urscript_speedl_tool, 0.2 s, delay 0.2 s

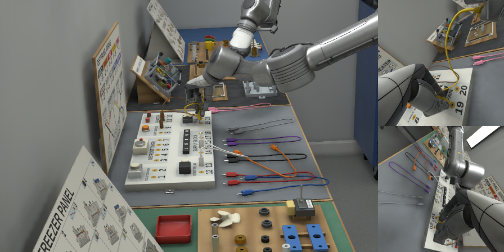R 123 570 2057, -31 94 10, -30 0 -95, 0, tips 18 41 123, 19 62 124, 7 49 68, -11 46 60. L -1 668 1970, -9 99 6, 69 11 -71, 1, tips 16 -37 135, 17 -59 136, 7 -48 68, -11 -47 60. Base. Camera 734, -2 34 94, 100 5 0

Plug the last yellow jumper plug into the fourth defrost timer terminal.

speedl(in_tool([0.001, 0.003, -0.001, 0.00, 0.00, 0.00]), a=5) # right
rq_move(255) # right
set_thumb([0.000, 0.000, 0.000]) # right
set_index([0.000, 0.000, 0.000]) # right
set_middle([0.000, 0.000, 0.000]) # right
set_ring([0.000, 0.000, 0.000]) # right
speedl(in_tool([-0.005, 0.003, 0.005, 0.00, 0.00, 0.00]), a=5) # left
rq_move(255) # left
set_thumb([0.005, -0.035, -0.025]) # left
set_index([0.009, 0.039, -0.024]) # left
set_middle([0.000, 0.000, 0.000]) # left
set_ring([0.000, 0.000, 0.000]) # left
set_base([0.000, 0.000, 0.00])
